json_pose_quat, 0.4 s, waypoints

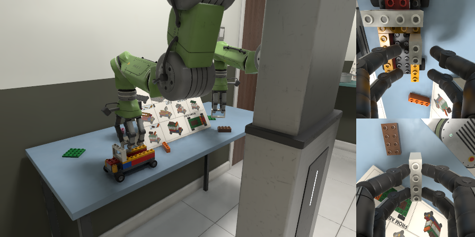R 316 -294 127, 0 -1 -100, -69 72 -1, 10, tips 19 -12 146, 18 13 146, -18 13 146, -18 -13 146. L 353 156 95, 1 0 -100, 100 -3 1, 36, tips 18 26 146, 18 -26 147, -18 -25 147, -18 25 147. Base. Camera -284 539 413, 69 -66 -31, -69 -72 0
{"right": {"position": [0.316, -0.294, 0.127], "rotation": [0.002, 0.372, -0.928, 0.007], "gripper": 0.010, "thumb": [0.019, -0.012, 0.146], "index": [0.018, 0.013, 0.146], "middle": [-0.018, 0.013, 0.146], "ring": [-0.018, -0.013, 0.146]}, "left": {"position": [0.353, 0.156, 0.095], "rotation": [0.004, 0.718, 0.696, 0.005], "gripper": 0.036, "thumb": [0.018, 0.026, 0.146], "index": [0.018, -0.026, 0.147], "middle": [-0.018, -0.025, 0.147], "ring": [-0.018, 0.025, 0.147]}, "base": [0.000, 0.000, 0.000]}

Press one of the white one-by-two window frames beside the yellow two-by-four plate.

{"right": {"gripper": 0.000, "thumb": [0.019, 0.005, 0.138], "index": [0.018, -0.010, 0.135], "middle": [-0.018, -0.008, 0.136], "ring": [-0.018, 0.007, 0.136]}, "left": {"position": [0.353, 0.156, 0.099], "index": [0.018, -0.027, 0.147], "middle": [-0.018, -0.026, 0.147]}}
